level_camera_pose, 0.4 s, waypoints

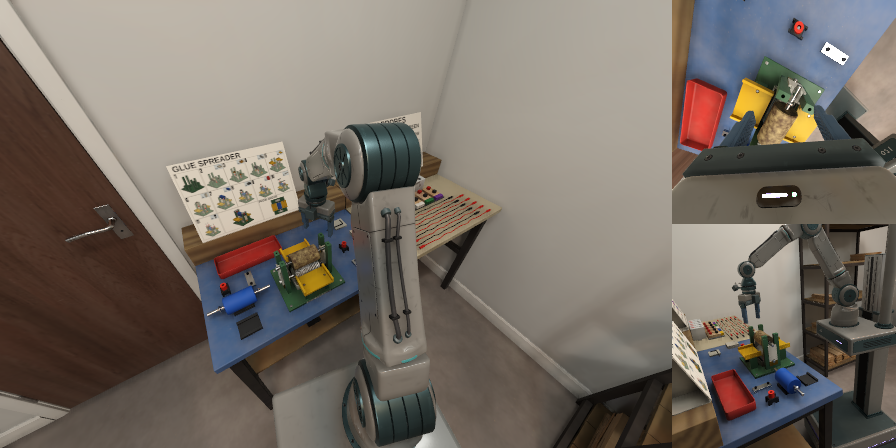R -62 529 574, 0 100 1, 90 1 -44, 85. Base. Camera 1543, 0 66 75, 100 0 0
R484632394500600501590501456085 B500500500

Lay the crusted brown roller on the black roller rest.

R471642381500600501553501415085
